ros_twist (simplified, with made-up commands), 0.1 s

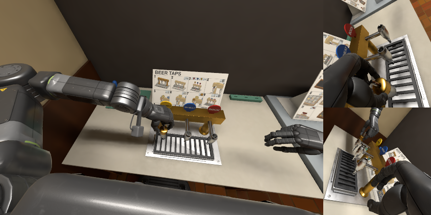R 251 -387 222, 14 38 -91, 31 86 40, 26, tips 15 26 124, 24 67 126, 7 68 126, -10 40 66, -21 39 60. L 280 25 202, -6 -3 -100, -34 94 0, 18, tips 16 -24 124, 15 -70 126, 7 -44 69, -10 -41 62, -21 -40 56. Base. Head 7 52. Camera 75 7 625, 60 7 -80, 12 -99 0

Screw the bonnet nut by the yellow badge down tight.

right_twist: {linear: {x: 0.000, y: 0.000, z: 0.000}, angular: {x: 0.00, y: 0.00, z: 0.00}}
right_gripper: {position: 0.026}
right_thumb: {thumb_x: 0.000, thumb_y: 0.000, thumb_z: 0.000}
right_index: {index_x: 0.000, index_y: 0.000, index_z: 0.000}
right_middle: {middle_x: 0.000, middle_y: 0.000, middle_z: 0.000}
right_ring: {ring_x: 0.000, ring_y: 0.000, ring_z: 0.000}
right_little: {little_x: 0.000, little_y: 0.000, little_z: 0.000}
left_twist: {linear: {x: 0.000, y: 0.000, z: 0.000}, angular: {x: 0.00, y: 0.00, z: 0.00}}
left_gripper: {position: 0.003}
left_thumb: {thumb_x: -0.027, thumb_y: -0.011, thumb_z: -0.001}
left_index: {index_x: 0.013, index_y: 0.002, index_z: -0.001}
left_middle: {middle_x: 0.000, middle_y: 0.000, middle_z: 0.000}
left_ring: {ring_x: 0.000, ring_y: 0.000, ring_z: 0.000}
left_little: {little_x: 0.000, little_y: 0.000, little_z: 0.000}
cmd_vel: {linear: {x: 0.000, y: 0.000}, angular: {z: 0.00}}
head: {pan: 0.00, tilt: 0.00}
